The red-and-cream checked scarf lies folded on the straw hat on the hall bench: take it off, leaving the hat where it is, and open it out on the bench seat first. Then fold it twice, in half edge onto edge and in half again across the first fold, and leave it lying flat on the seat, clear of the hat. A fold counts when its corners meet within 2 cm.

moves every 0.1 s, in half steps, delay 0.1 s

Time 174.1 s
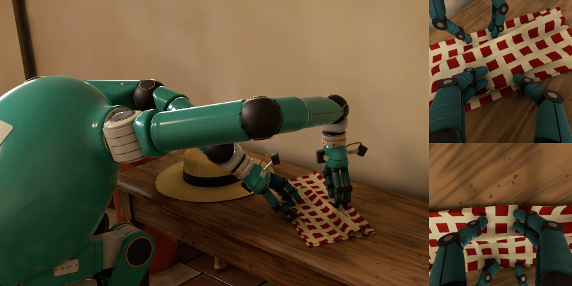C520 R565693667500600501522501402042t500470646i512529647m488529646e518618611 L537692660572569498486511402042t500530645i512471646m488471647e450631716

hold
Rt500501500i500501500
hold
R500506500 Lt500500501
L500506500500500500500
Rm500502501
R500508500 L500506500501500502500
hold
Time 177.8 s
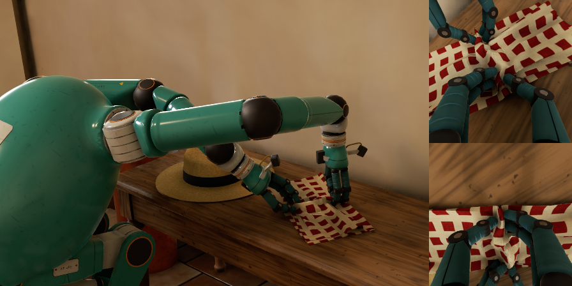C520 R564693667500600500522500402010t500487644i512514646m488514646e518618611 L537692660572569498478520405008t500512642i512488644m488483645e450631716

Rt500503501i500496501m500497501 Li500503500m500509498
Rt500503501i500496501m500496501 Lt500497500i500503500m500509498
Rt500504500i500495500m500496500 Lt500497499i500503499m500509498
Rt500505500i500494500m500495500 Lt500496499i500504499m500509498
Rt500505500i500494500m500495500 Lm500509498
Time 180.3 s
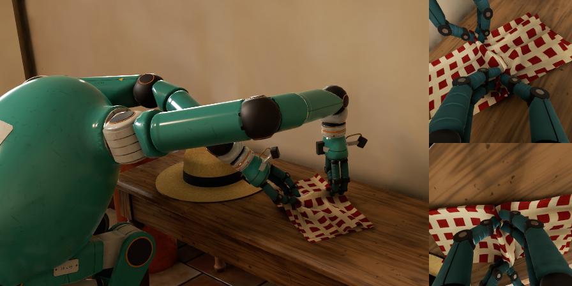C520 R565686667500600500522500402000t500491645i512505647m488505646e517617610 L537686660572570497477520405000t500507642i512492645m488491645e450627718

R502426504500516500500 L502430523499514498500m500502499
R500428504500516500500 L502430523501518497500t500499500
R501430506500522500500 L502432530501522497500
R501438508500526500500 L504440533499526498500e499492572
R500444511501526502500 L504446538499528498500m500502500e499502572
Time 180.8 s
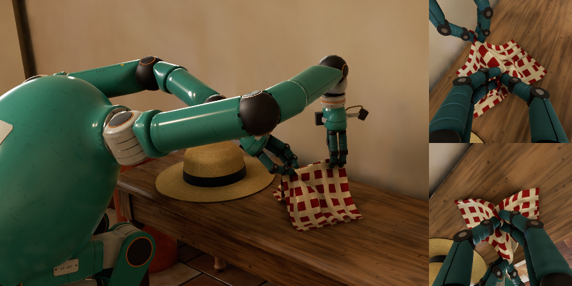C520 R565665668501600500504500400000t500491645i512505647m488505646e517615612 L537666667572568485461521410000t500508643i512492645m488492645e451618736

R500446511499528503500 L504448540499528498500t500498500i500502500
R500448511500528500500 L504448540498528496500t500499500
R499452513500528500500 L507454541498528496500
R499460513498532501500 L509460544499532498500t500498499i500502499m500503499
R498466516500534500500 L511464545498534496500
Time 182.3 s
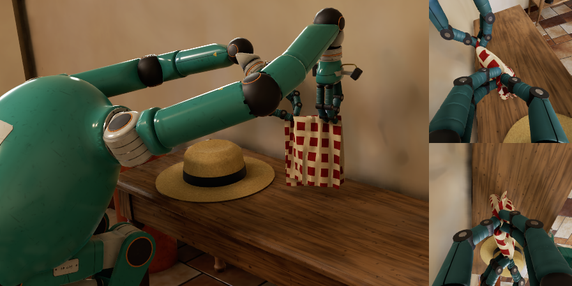C520 R565642676500600500443500418000t500491645i512505647m488505646e519609623 L542643692552562440416524451000t500508644i512493645m488493645e447624759

hold
hold
hold
hold
hold
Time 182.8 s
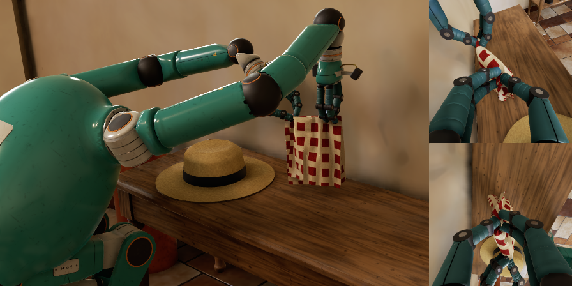C520 R565642676500600500443500418000t500491645i512505647m488505646e519609623 L542643692552562440416523451000t500508644i512493645m488493645e447624759

hold
hold
hold
hold
hold
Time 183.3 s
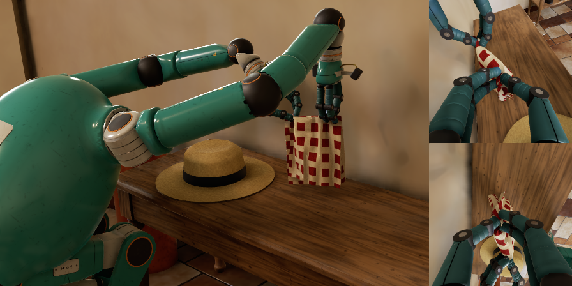C520 R565642676500600500443500418000t500491645i512505647m488505646e519609623 L542643692552562440416523451000t500508644i512493645m488493645e447624759

hold
hold
hold
hold
hold
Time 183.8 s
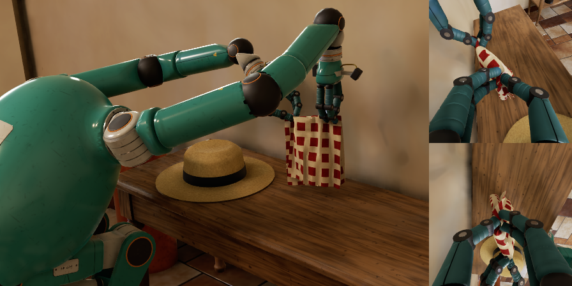C520 R565642676500600500443500418000t500491645i512505647m488505646e519609623 L542643692552562440416523451000t500508644i512493645m488493645e447624759

hold
hold
hold
hold
hold
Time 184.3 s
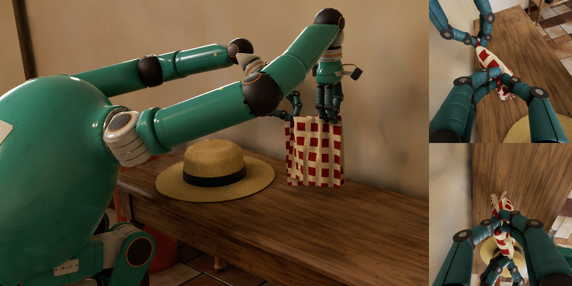C520 R565642676500600500443500418000t500491645i512505647m488505646e519609623 L542643692552562440416523451000t500508644i512493645m488493645e447624759

hold
hold
hold
hold
hold
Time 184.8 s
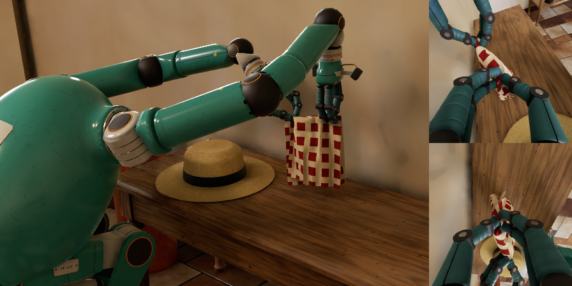C520 R565642676500600500443500418000t500491645i512505647m488505646e519609623 L542643692552562440416523451000t500508644i512493645m488493645e447624759

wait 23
R497526497498502501500 L497524497502500499500
R490552493 L491548491504500500500
R485562480504502498500 L486558482508498499500
R478556470510500493500 L479554472512500497500
R473550464511500491500 L474550466512500497500
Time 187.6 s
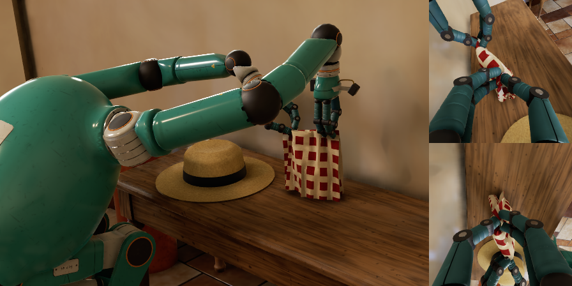C520 R561654672502600502442503419000t500491645i512505647m488505646e517613613 L539654689553564444416527453000t500508644i512493645m488493645e447628761

R470548463512500492500 L472550462513500499500
R469548459512500492500 L470550461513500499500
R470550457512500492500 L469548459513500499500
R470550457512500492500 L469548459513498499500
R470548457512500492500 L468548457513498499500
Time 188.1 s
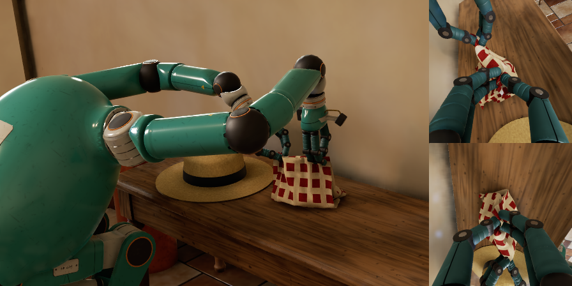C520 R554666663509599512443515420000t500491645i512505647m488505646e510620596 L532666679554569452417533455000t500508644i512493645m488493645e448628759

R469548459512500492500 L469548459514498498500
R469548459511500491500e445526439 L471546460515498500500
R471546458511500491500 L471546460516498502500
R471544460512500492500 L471546460518498501500
R471546460514500492500 L471544460518498501500
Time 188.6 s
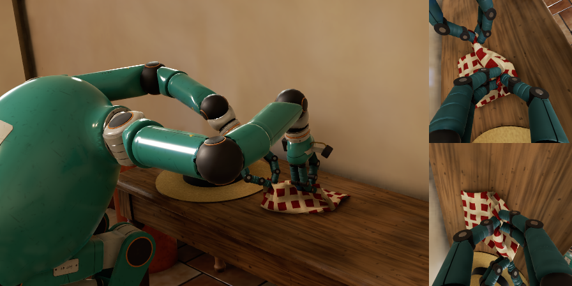C520 R545680651518595524445530422000t500491645i512505647m488505646e492630576 L523681667555576464418540459000t500508644i512493645m488493646e450628749

R471546458513500490500 L470544461516496502500
R468544457511500491500 L470542461516496502500
R469540459510500493500 L471538460514496502500
R480524474 L482522475510498502500
L494508492
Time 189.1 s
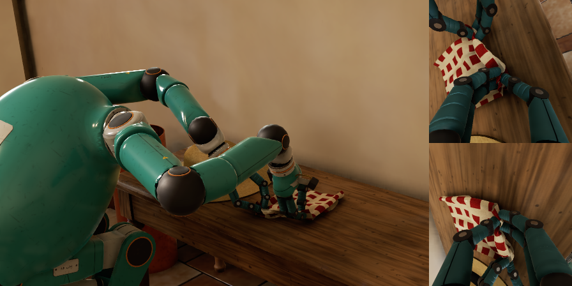C520 R538690642525591533447541426000t500491645i512505647m488505646e476637567 L516691658554580475418543462000t500508644i512493645m488493646e452629738

R500500500
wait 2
Rt500513494i500489495m500491496
Rt500506497i500497497m500498498 Lt500503500i500497500m500497500
Rt500492499i500511499m500511500 Lt500512502i500488501m500488501
Rt500483500i500517500m500518500 Lt500518502i500482501m500482501
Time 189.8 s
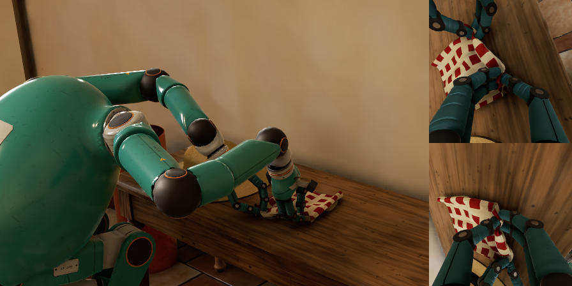C520 R538690641525591533447541426000t500491645i512506647m488505646e474638566 L516691658554581476418544463000t500509644i512492645m488491646e452629736

Rt500480501i500521501m500521501 Lt500516501i500484501
Rt500487501i500515501m500514501 Lt500511501
R500500500t500495500i500507500m500507500 Lt500510501
Lt500509501
Lt500510502
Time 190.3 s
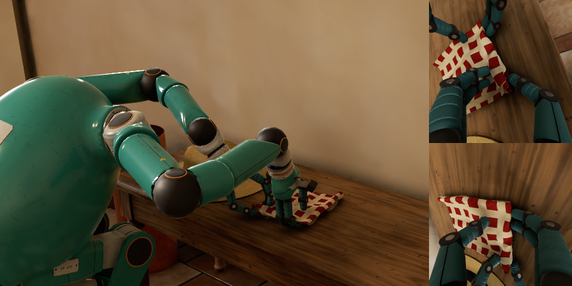C520 R538690641525591533447541426036t500473645i512526647m488526647e475638566 L516690658554581476418544463031t500522644i512474646m488475647e452629736

L497504499t500510502
R500498500 Lt500510502
L497504499t500511502
Lt500511503
L497504499
Lt500510503
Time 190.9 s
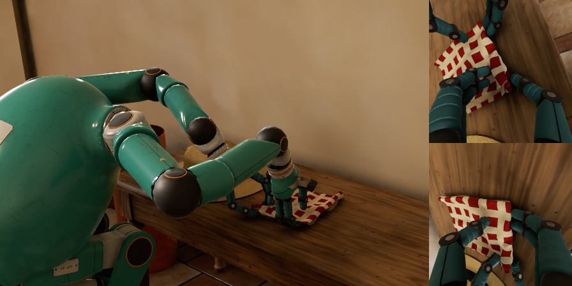C520 R538690641525591533447541426036t500473645i512526647m488526646e474638566 L516690658554580476418544462034t500526645i512474646m488474647e452628736

R502498499 Lt500510502
L497506497t500510502
R500498500
Lt500510502
hold
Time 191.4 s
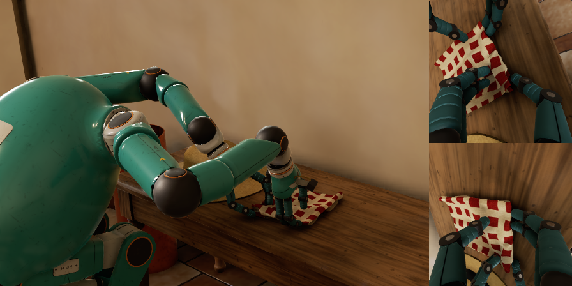C520 R538689641525591533447541426036t500473645i512526647m488526646e475638566 L516690658554581476418544462035t500527645i512474646m488474647e452628736

Lt500510502
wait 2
R495476493 L490484502t500510502e499482507
R491454491499498498500e486486493 L484464509499498503500e498470514
R494452496496492500500 L491456515493486505500t500502500e497472517
R503462507493488503500 L501464517487474506500t500494499
R511470515489486505500 L508472518484468507500t500492498
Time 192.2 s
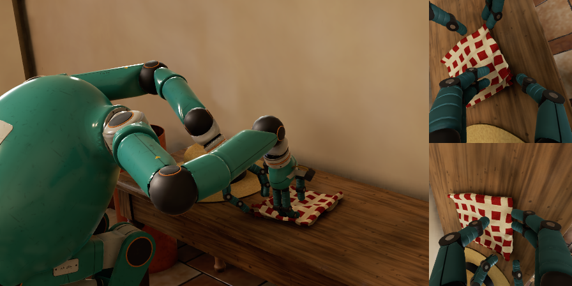C520 R537682640525591532449540424036t500473645i512526647m488526646e474636565 L514683660554581476419541458044t500536647i512474646m488474647e451624739

R513472518489486505500 L511474519484468507500
R513474520489484505500 L513478518484468507500t500496499
R513478520489484505500t500504500i500496500m500496500 L513482520484468509500t500496500i500504500m500504500
R513486520490488502500i500495500m500495500 L513488520484468509500t500495500i500505500m500505500
R515494520494490501500t500505500i500495500 L515492520484468507500t500495500m500505500
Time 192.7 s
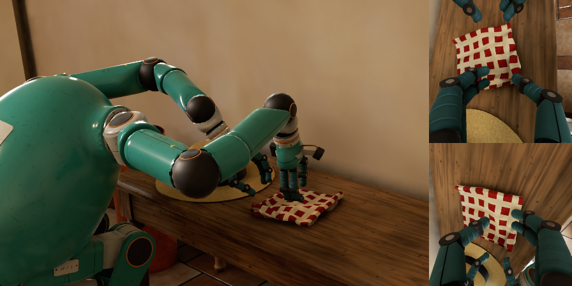C520 R540675645516595526459530414035t500473645i512525647m488526646e485630571 L517677665554582480433527431035t500527645i512475646m488475647e451622741

R515498520495490502500t500504500i500495500m500495500 L515498520484468507500t500495500i500505500m500505500
R515500520495492502500t500501500i500499500m500499500 L513500520484470507500t500495500i500504500
R515502520494492501500t500504499i500497499m500497499 L513502518484470507500t500497499i500503499m500503499
R515502520494492501500t500502500i500498500m500498500 L514500518484468507500t500498500i500501500m500501500
R516502521493490503500t500504499i500497499m500497499 L515500520484468507500t500496499i500503499m500503499
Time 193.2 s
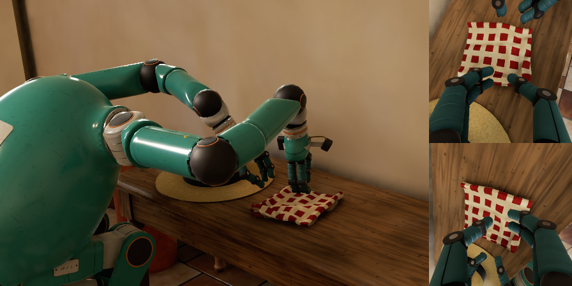C520 R544674650513597521466524409024t500479645i512520647m488520646e493627577 L521676670553583483455511411021t500520645i512481646m488482646e451624743

R515502520493490503500t500507497i500493498m500494498 L513502520484468507500t500501500i500499500m500499500
R515502520495492502500t500501500i500499500m500499500 L513502520484468507500t500497499i500502499m500503499
R515502520495492502500t500503499i500497499m500497499 L514500518484468507500t500501501i500499501m500499501
R514502522494492501500t500496502i500503501m500502501 L515500520484468507500
R514502522494492501500i500503501m500502501 L515500520484468507500
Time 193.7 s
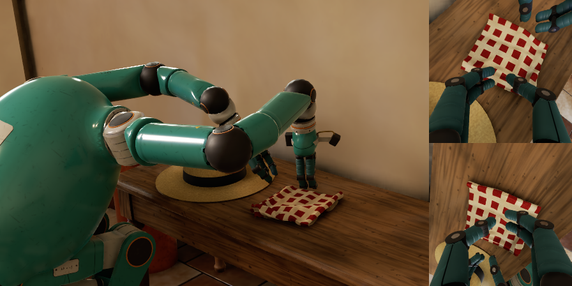C520 R548675655508598516473518405015t500484644i512515646m488516645e501624584 L524676676552584486484493402017t500518645i512483646m488483646e451627744

R515502520495490502500 L513500520484468507500
R515502520495490502500 L513502520484470509500
R515500520492492501500 L515502520484470509500
R515500520492492501500 L514500518485468506500
R515502520495492502500 L514500518485468506500
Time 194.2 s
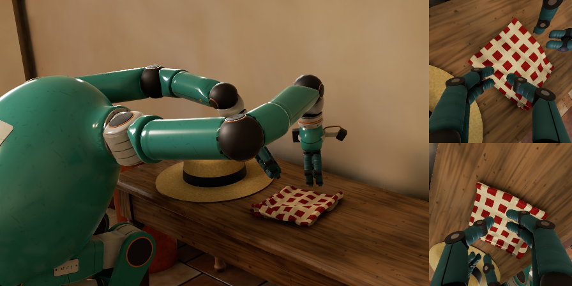C520 R552675660505599511481511402020t500481645i512518646m488518646e507621592 L528677681549586488514478403020t500519646i512482647m488482647e451629744

R515502520495490502500 L515500520484468507500
R515502520495490502500 L513500520484468507500
R513502520494492501500 L514502522484468507500
R513502520494492501500 L515502520484468507500
R515502520495492502500 L515500520484468507500
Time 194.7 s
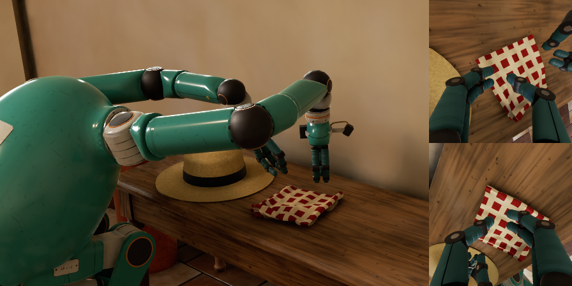C520 R556676666502600505489506401020t500481645i512518646m488518646e513618601 L532677687546588489544467416020t500519646i512482647m488482647e451630743

R515502520495490502500 L513500520484468507500
R515502520494492501500 L513500520485470506500
R509500511496496500500 L508500512491482504500
R502500504498498501500
R500500500
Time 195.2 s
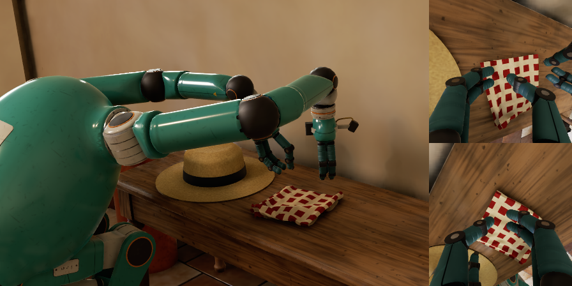C520 R559676670501600500496500400020t500481645i512518646m488518646e516617609 L535677691543589489565460436020t500519646i512482647m488482647e451631743

hold
R500500500502502499500 L502500499498500501500
R505500496506512504500 L504500500491492504500
R509500491513524510500 L505500502484486507500
R511500491516530512500 L508500503479482507500
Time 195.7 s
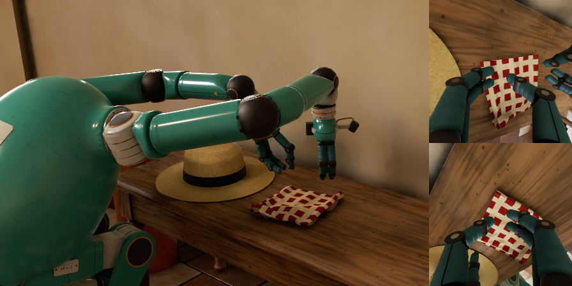C520 R560676670499600502493502400020t500481645i512518646m488518646e516617608 L536677692543590487567459439020t500519646i512482647m488482647e451631742

R511500491516532512500 L508498503477482508500
R511500491516530512500 L507498501477482508500
R510502489518530512500 L508498503479482507500
R509502490518530512500 L508500503479482507500
R509500490516532512500 L508500503478482510500
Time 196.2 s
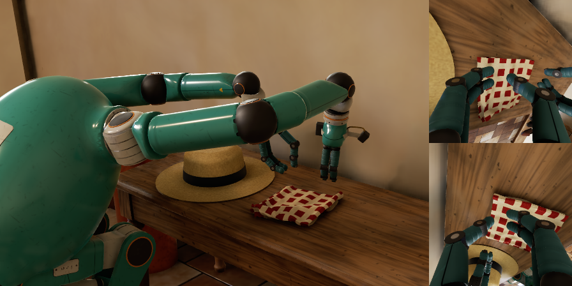C520 R562676668491598519465515408020t500481645i512518646m488518646e514618604 L538677692539589476579454460020t500519646i512482647m488482647e451634743

R509500490516530512500 L506500504478482510500
R510502489516530511500 L505500502477482508500
R511502491516530511500 L508500503477480508500
R509500491516530512500 L508500503477480508500
R509500490516530512500e485496480 L507500501479482507500
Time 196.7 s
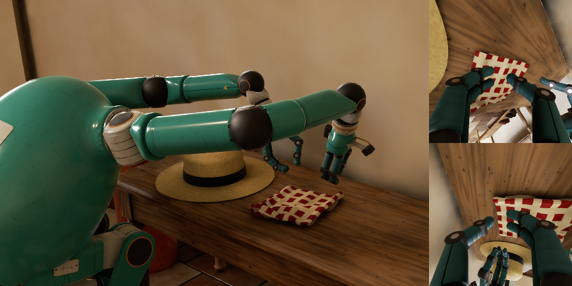C520 R565676666489592536438522425020t500481645i512518646m488518646e512619599 L539677693537586464588455484020t500519646i512482647m488482647e451636744

R509502490516530512500e487500480 L508498503479482507500
R509502490516530512500e483504477 L506500504477482508500
R509500491518530512500 L506502504478482510500
R506504493516530511500 L505502502480482509500
R506506493516528511500 L506504499479482507500
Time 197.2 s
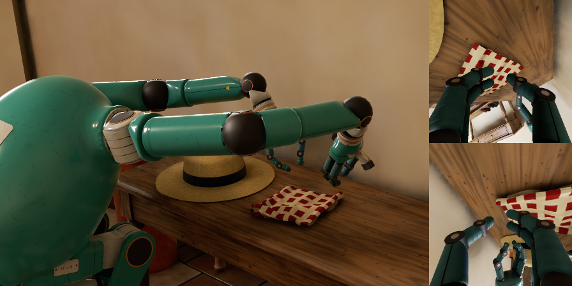C520 R567676663491584553417524449020t500481645i512518646m488518646e509620594 L541677693538580454592461508020t500519646i512482647m488482647e450640746

R506506493516528511500 L507504501479484507500
R508506492516528511500 L505506502479484507500
R506504493516528511500 L504506500479482507500
R504506494516528511500 L505506502479482507500
R506506493516528511500 L505506502479484507500
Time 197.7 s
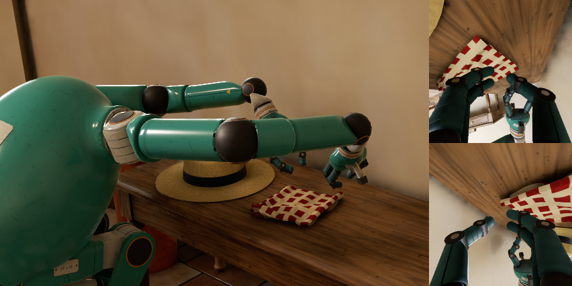C520 R569678662500575566405520477020t500481645i512518646m488518646e504622588 L543678693541573445591472530020t500519646i512482647m488482647e449644749

R507506495516528511500 L505506502480484509500
R507506495516528511500 L507506501480484509500
R504506494516528512500 L507504501481482506500
R504506494516530512500 L504506500481482506500
R504506494516528511500e485500485 L504506500479484507500
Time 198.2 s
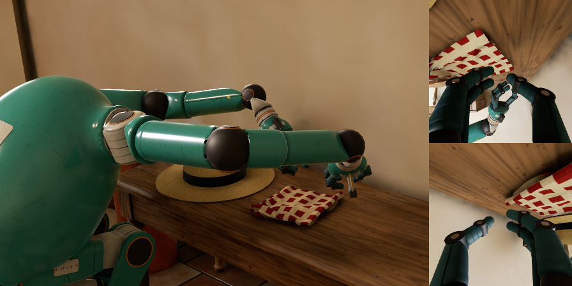C520 R571679661511565575401511505020t500481645i512518646m488518646e500624583 L545679694545565439586485548020t500519646i512482647m488482647e448649751

R506506493516528511500 L505506502479484507500
R505506496513526510500 L505506502481484506500
R503504497509516505500 L503502501489490505500
R502500499503506503500 L500500500496496502500
hold
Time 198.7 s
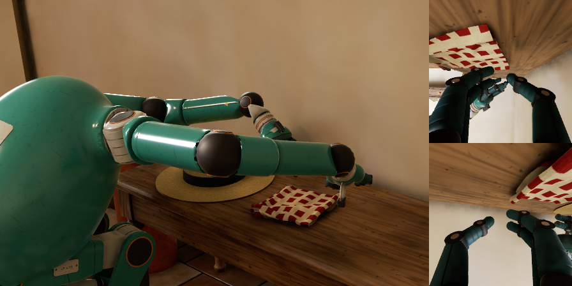C520 R572680659524557579404500529020t500481645i512518646m488518646e496625579 L546680694550558435579500561020t500519646i512482647m488482647e446655754

R500500500 L500502500
hold
hold
R490496498489490496500t500504500i500495500m500496500 L493496490502498504500t500495500i500505500m500506500
R482494495482478493500 L486492482505496507500
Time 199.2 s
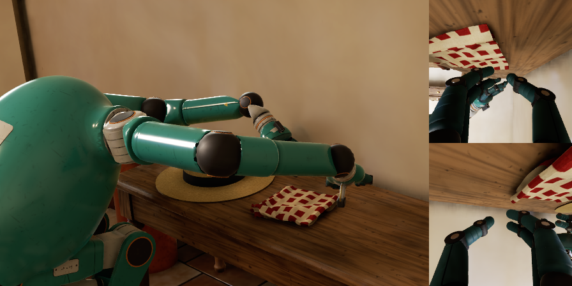C520 R572680659524558578404500529020t500481645i512518646m488518646e496625579 L546680694550558436579500562020t500519646i512482647m488482647e446655754

R480492494479474492500t500504500m500496500 L481490478507494506500t500495500i500506500m500506500
R480492494478476494500t500504500i500496500m500496500 L482494479507494506500t500498499i500502499m500502499
R480492494478476494500t500502500i500498500m500499500 L483492477508494508500t500494498i500505498m500505498
R480492494479476492500t500506498i500495499m500496499 L484492479508494508500t500498499i500502499m500502499
R480492494479474492500t500501500i500499500m500499500 L481492478508496508500t500495498i500504499m500505499
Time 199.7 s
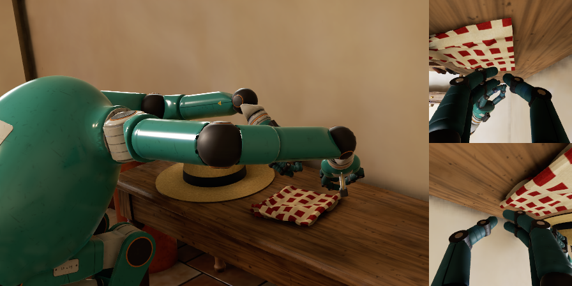C520 R566678657510573568401511503008t500487645i512511646m488512646e497620581 L541678687550565443575501566004t500511644i512489646m488490646e447651754

R478492494478474494500t500505498i500496498m500496498 L482494479506494508500t500492497i500506498m500507498
R478492494478476494500t500499500i500499500m500500501 L484492479507494506500t500491497i500507498
R478492494477476493500t500504499i500496499m500497499 L481492478507494506500t500504502i500498501m500496501
R479492496477476493500t500507497i500494498m500495498 L481492478508496508500
R479494496480474494500t500497502i500502501m500501501 L483494477506496508500t500507503i500495502m500495502
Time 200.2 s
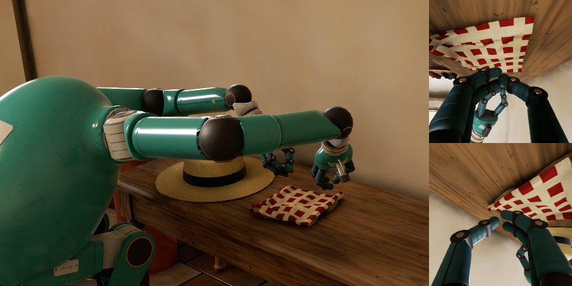C520 R560676655502584554403515479001t500491644i512508645m488510646e498618582 L536676682548571449572501570000t500507643i512493645m488493645e448648753

R478498494480474494500t500496502 L483498477507494506500
R475500493477476493500i500505502 L481502478507494506500i500499501
R475502493477476493500t500498501i500503501 L481502476508494508500
R476502495478476494500 L479502477508494508500
R476504495480474494500 L478502475505494507500
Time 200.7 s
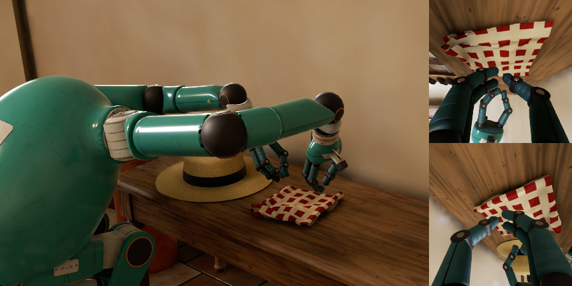C520 R554676653497593536412515454005t500488645i512510647m488511647e499616584 L531676676546578457568501574006t500512646i512489647m488489647e449644749

R474504496480474494500 L481504478505494507500
R473504494477476493500 L481504476508494508500
R473504494477476493500 L481504476508494508500
R474502496478476494500 L481502476508496508500
R476504495480476494500 L481504476508496508500
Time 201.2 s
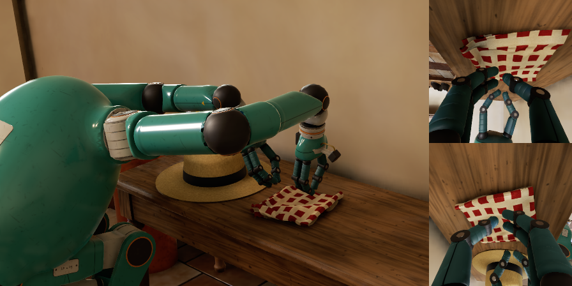C520 R547677651497599516426508433006t500488645i512511647m488511647e500615585 L526677670543583464564501577006t500512646i512489647m488489647e451641744

R476504495479474492500 L481504476507494506500
R476504495480476494500 L481502478505494507500
R486502498488486497500 L489502485
R495500498
hold
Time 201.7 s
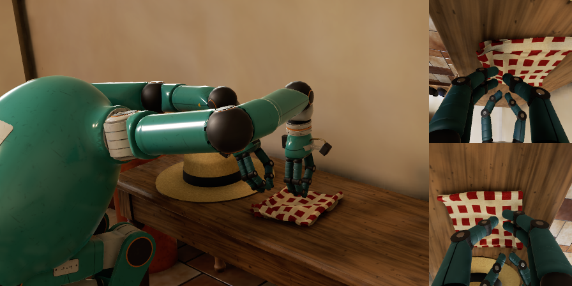C520 R542678650501600500440500420006t500488645i512511647m488511647e502615587 L522678664540586469561501580006t500512646i512489647m488489647e451639738

R500500500500500500500
R500502500 L500500500502500499500
R500510496509500491500 L497508499507500495500
R498520490520500485500 L496516495509500491500
R496524486525500482500 L497518493511500491500
R498524486525500482500 L498518495512500492500
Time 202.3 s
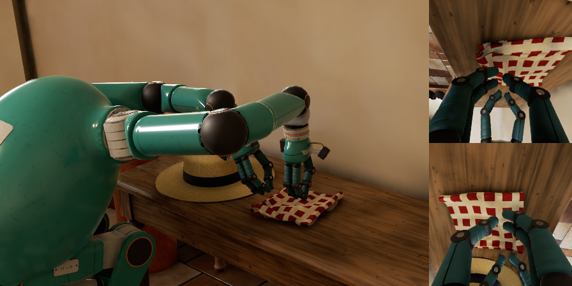C520 R541680649506600507440509420006t500488645i512511647m488511647e497615583 L521680664542586473561495579006t500512646i512489647m488489647e451639738

R498526486524500481500 L497518493513500490500
R497526488523500483500 L494520492511500491500
R495524489517500488500 L490520487507500495500
R493520490 L489518485
R493516490 L489514485
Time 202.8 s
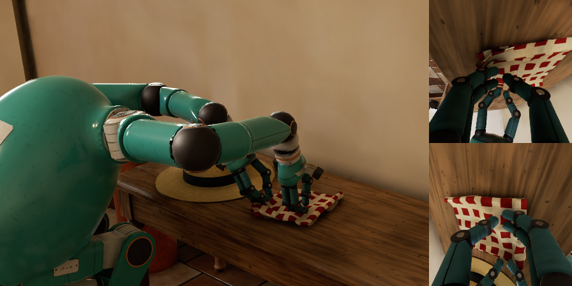C520 R541687646521594527444534425006t500488645i512511647m488511647e484618572 L520685662549585481560483578006t500512646i512489647m488489647e451639735

R491512489 L489508485
R491506489 L489506485
R492504488 L490506487
R493504490 L492506488
R494504492 L493504490
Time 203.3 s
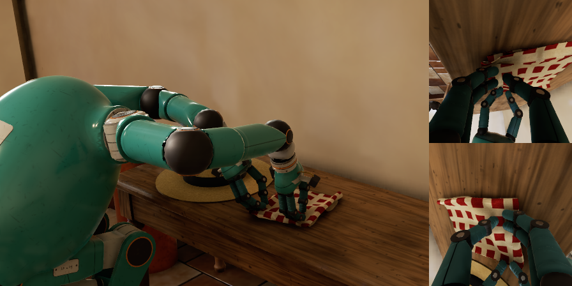C520 R539690643521594527444535425006t500488645i512511647m488511647e481619570 L517687658549585481560483578006t500512646i512489647m488489647e451641732

R494504492 L493506490
R494502492 L493506490
hold
hold
hold
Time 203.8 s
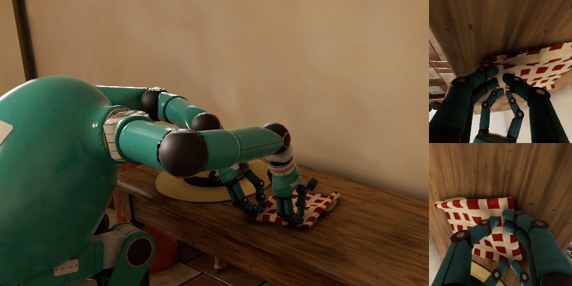C520 R537690641521594527444535425006t500488645i512511647m488511647e479619569 L516689656549585481560483578005t500512646i512489647m488489647e451641731

R499504498 L497504499502500499500
R498508496 L497508497
R498506496500498500500
hold
hold
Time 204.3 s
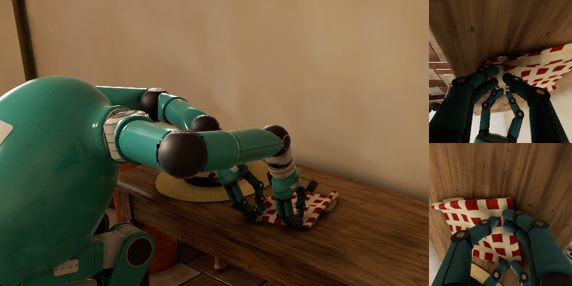C520 R537692641521594527444535424006t500488645i512511647m488511647e479619569 L515690655549585482560483578005t500512646i512489647m488489647e451642730

hold
R500502500 L500504500
R500504500 L500506500
R500504500
Li500499500
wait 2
Rm500501500 Li500498501
L500504500
hold
L500504500i500497501
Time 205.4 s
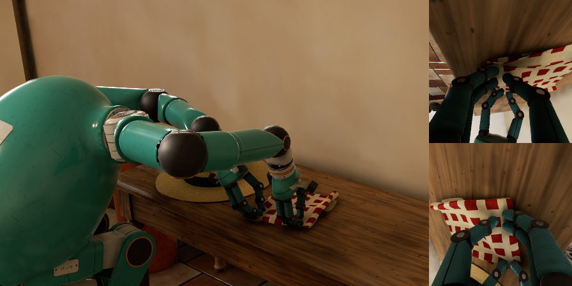C520 R537692641521594527444534424006t500488645i512511647m488510646e479619569 L515690655549585482560483578005t500512646i512490646m488489647e451642730

Ri500501500m500502501
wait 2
Li500496502
hold
R501488502 L501492502
R503464503i500501501m500502501 L502468505
R509454509498494501500m500501500 L508456514504506498500
R517462519493484503500m500499500 L514462522510518498500i500501500
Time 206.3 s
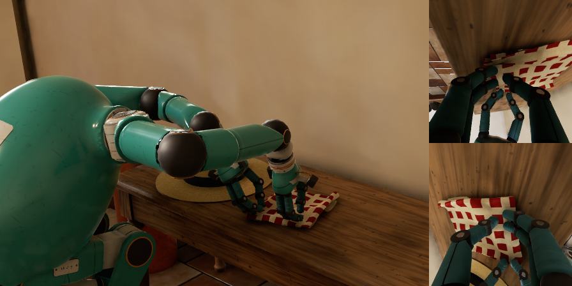C520 R538687641521594527445534424007t500488645i512512647m488512647e478619569 L516686656549585482560482578007t500512646i512487648m488489647e451641731

R525474526488474503500i500499500 L518476531514526498500i500502499
R528480529486472504500 L521484539518528496500
R526482530486472504500 L521486539518528496500
R529484531488472503500 L524488540519528498500
R530484533488472503500 L524488540519530498500
